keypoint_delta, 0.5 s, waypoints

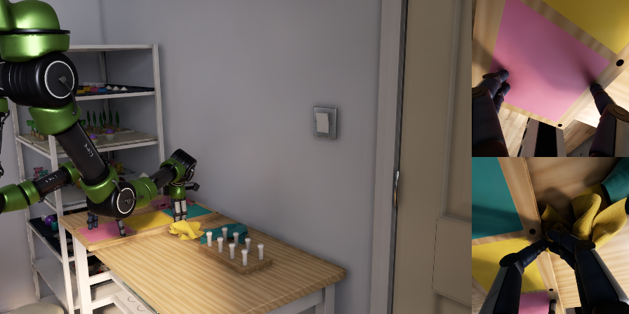R -220 566 1569, 0 100 0, 49 0 -87, 0, tips 0 -8 145, 12 3 147, -12 4 146. L -459 572 1521, 0 100 1, 86 1 -52, 126, tips 0 73 144, 12 -71 145, -12 -72 145. Base. Camera 1383, -1 21 98, 100 3 0

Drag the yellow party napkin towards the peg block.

R497501499501499500501499500t500533477i500474484m500474484 L498516502489499506514501490t500495502i500503502m500505502
